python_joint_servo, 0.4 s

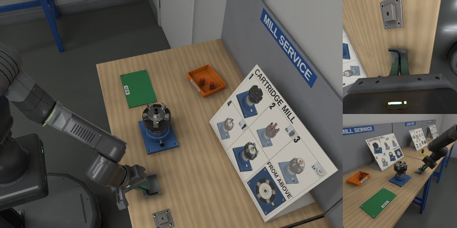R joints 31 36 94 33 27 34, 514 -274 29, 50 -2 -87, -87 3 -50, 5. Torso joints 424. Camera 462 -712 1025, 19 56 -80, 95 -32 0
arm.servo_j([0.540, 0.627, 1.649, 0.571, 0.463, 0.600])
arm.gripper.move(0.005)
torso.move(0.424)

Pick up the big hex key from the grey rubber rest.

arm.servo_j([0.428, 0.561, 1.465, 0.149, 0.964, 0.759])
arm.gripper.move(0.000)
